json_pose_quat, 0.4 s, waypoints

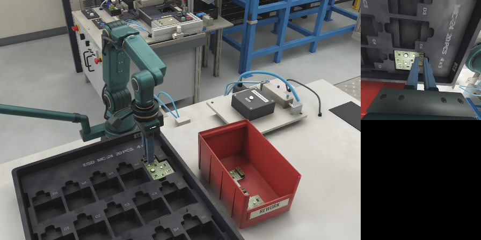R 236 -4 57, -1 1 -100, -100 0 1, 10. Camera 893 -258 712, -70 37 -61, 47 88 0
{"arm": {"position": [0.236, -0.004, 0.057], "rotation": [0.000, -0.708, 0.707, 0.004], "gripper": 0.010}}

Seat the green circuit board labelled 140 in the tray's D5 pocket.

{"arm": {"position": [0.236, -0.004, 0.053], "gripper": 0.006}}
